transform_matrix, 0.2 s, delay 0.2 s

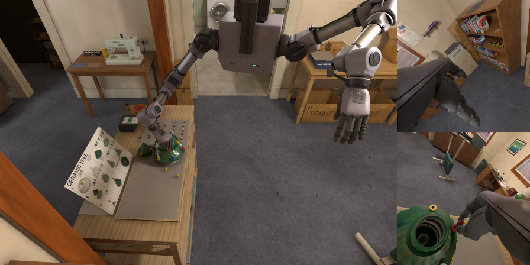R 370 -360 1038, 0 0 -100, 18 98 0, 1, tips 15 35 124, 21 56 125, 5 45 63, -12 43 56, -28 40 50. L 488 386 1466, 0 0 -100, -100 0 0, 96, tips 15 12 123, 26 -105 124, 5 -106 125, -16 -106 122, -40 -102 103. Base. Camera 1178 138 1996, -69 -25 -68, -32 95 -4
right matrix: -0.983 0.184 -0.003 0.370 0.184 0.983 -0.001 -0.360 0.003 -0.001 -1.000 1.038; gripper: 0.001; thumb: 0.015 0.035 0.124; index: 0.021 0.056 0.125; middle: 0.005 0.045 0.063; ring: -0.012 0.043 0.056; little: -0.028 0.040 0.050
left matrix: -0.001 -1.000 0.001 0.488 -1.000 0.001 0.001 0.386 -0.001 -0.001 -1.000 1.466; gripper: 0.096; thumb: 0.015 0.012 0.123; index: 0.026 -0.105 0.124; middle: 0.005 -0.106 0.125; ring: -0.016 -0.106 0.122; little: -0.040 -0.102 0.103
base: 0.000 0.000 0.000

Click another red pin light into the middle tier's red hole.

right matrix: -0.983 0.184 -0.002 0.370 0.184 0.983 -0.001 -0.362 0.002 -0.002 -1.000 1.025; gripper: 0.000; thumb: 0.018 0.048 0.119; index: 0.020 0.043 0.120; ring: -0.012 0.042 0.056; little: -0.028 0.041 0.050
